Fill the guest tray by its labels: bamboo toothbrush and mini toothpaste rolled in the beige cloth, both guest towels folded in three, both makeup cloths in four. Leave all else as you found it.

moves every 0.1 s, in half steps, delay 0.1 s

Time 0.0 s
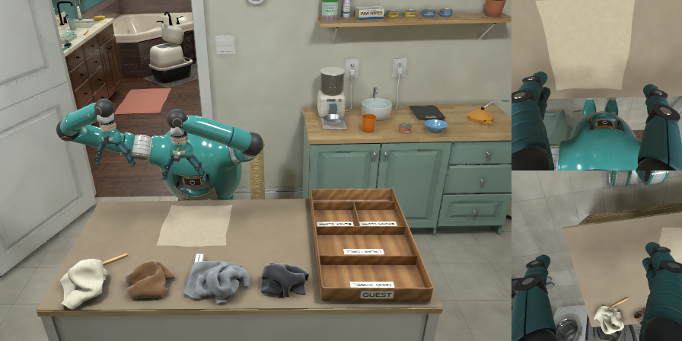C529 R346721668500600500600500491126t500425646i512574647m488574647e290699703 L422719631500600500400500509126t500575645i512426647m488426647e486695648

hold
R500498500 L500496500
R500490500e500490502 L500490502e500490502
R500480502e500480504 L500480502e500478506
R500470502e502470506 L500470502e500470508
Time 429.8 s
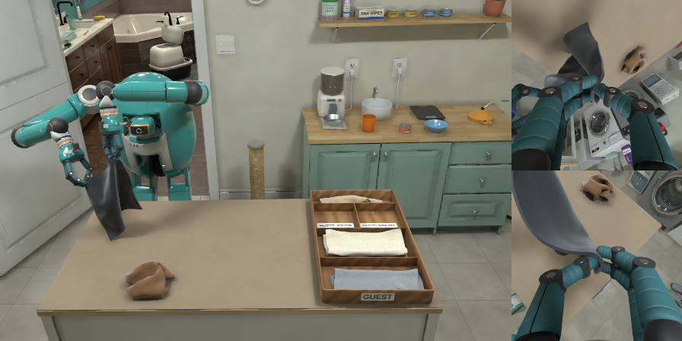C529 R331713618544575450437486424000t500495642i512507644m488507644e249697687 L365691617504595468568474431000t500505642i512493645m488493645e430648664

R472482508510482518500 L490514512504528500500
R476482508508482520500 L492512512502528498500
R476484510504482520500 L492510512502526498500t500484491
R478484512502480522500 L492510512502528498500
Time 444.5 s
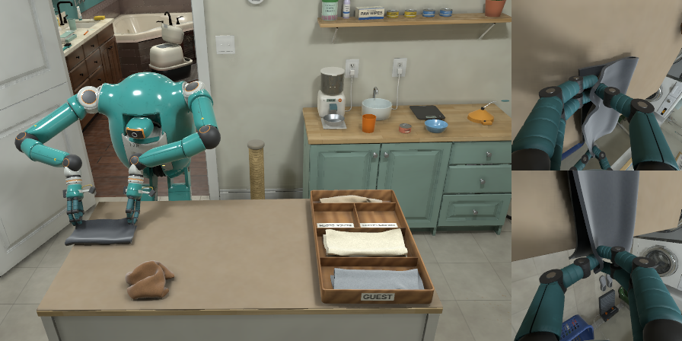C529 R314763624511581442499442419000t500496642i512507644m488507644e245711699 L365763623487580442500442419000t500505642i512493645m488492645e444694663

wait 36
Rt500513493i500489495m500489495 Li500514494
Rt500509496i500492497m500492497 Lt500490495i500509496m500510496
Rt500507497i500493498m500494498 Lt500502501i500499500m500500499
R501498502t500503499i500496499m500497499 L501498502t500509503i500494502m500495501
R499498502t500494502i500504501m500504501 Lt500512503i500491502m500492501
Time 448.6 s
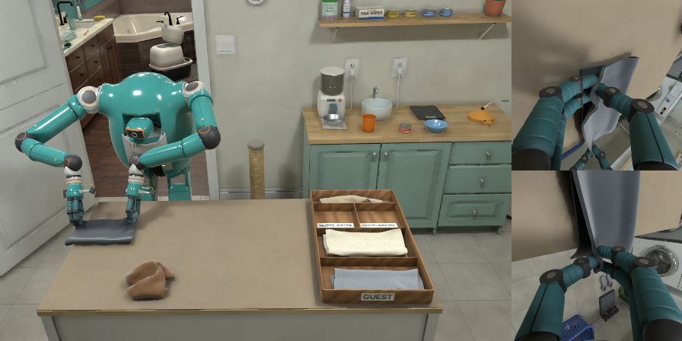C529 R314763624511581442499442419000t500495643i512508645m488507645e245711699 L365763624487580442500441419000t500506643i512492645m488491646e444694663

R499496502t500487503i500509502m500510502 L501496502t500514502i500489501m500490501
R499494504m500509502 L501494504t500507501i500494501m500494501
R500488508t500486502i500511501m500512501 L500488508t500506500i500493500m500494500e499486498
R499480513t500495500i500505500m500505500 L499482513t500504500m500495500
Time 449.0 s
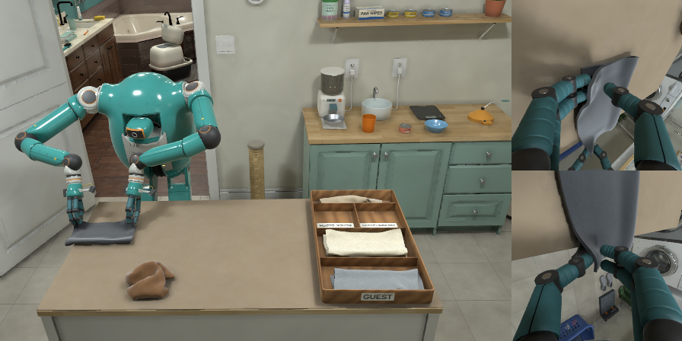C529 R314762625511581442499442419014t500484645i512515647m488515646e244710699 L366762624487580442500441419020t500519646i512482647m488483647e444693663

R500472515t500492500i500508500m500508500 L500472516t500506500i500494500m500494500
R500468516t500497500i500504500m500504500 L502468516t500504500
R497470511498498501500t500495500i500505500m500505500 L503468510502500499500t500504500i500496500m500496500
R495476503498494501500t500496500i500504500m500504500 L502470501t500503500i500497500m500497500
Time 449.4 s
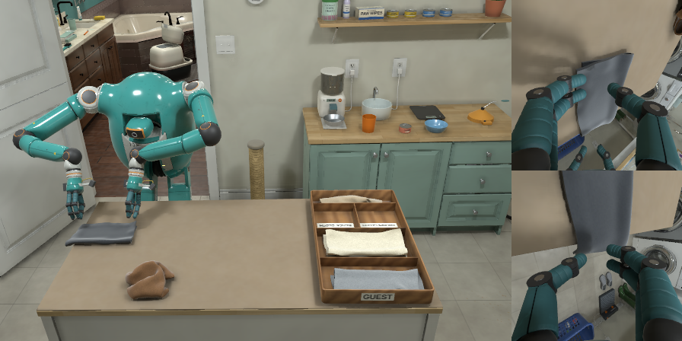C529 R314756628511581442499442419029t500477646i512522647m488522647e242707700 L366757627487580442500441419030t500524646i512477647m488477647e445690662

R492478500497488503500 L505472495504498499500
R487478499495482505500t500497500i500503500m500503500 L508472490508498498500t500502500i500498500m500498500
R485478500494476508500 L510472489509498495500
R482478501492472508500 L509474487509498495500i500498500m500498500
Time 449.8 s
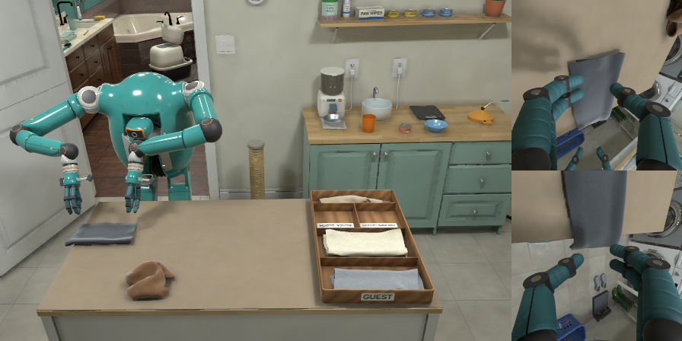C529 R312751628515579441507440421036t500473646i512526647m488526647e239703702 L367750627488582444500444417036t500527646i512474647m488474647e447686662

R479480499490468509500m500501500 L511474487511498495500t500501500
R479482499490466509500 L512472484511498495500e502468499
R479486499490464511500 L510474485511498495500
R479490499490466511500t500499500i500501500 L508472485512498497500
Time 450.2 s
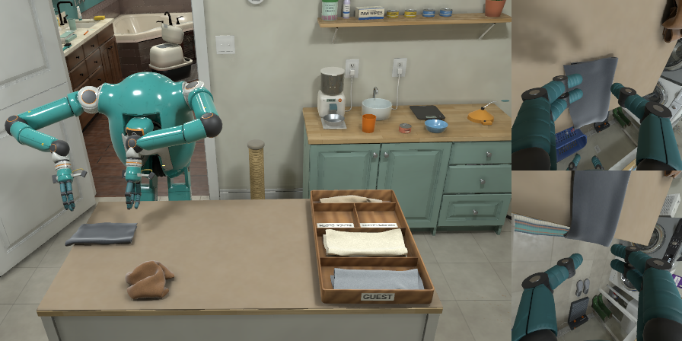C529 R307746628524576440533435431038t500472646i512527647m488527647e233692709 L370744623493587452500451413039t500528646i512472647m488473647e447678662

R481492499492468508500 L505474488512498497500
R481496499493470504500 L503472487509498495500
R481500497493474496500 L501474489508500498500
R482502494494476487500 L499472490509502502500
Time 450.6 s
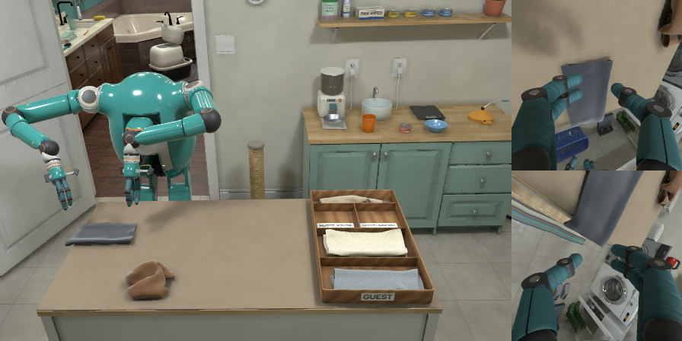C529 R303745628535574442551433446040t500471646i512528647m488527647e230685714 L371738621496591459500459409039t500529646i512472647m488472647e446674662

R481502493494478485500 L500472492509502502500
R480498489491478484500 L500472492507502502500
R480500487494480485500 L499474490507504502500
R479502485494480485500e497534511 L499474490507504502500
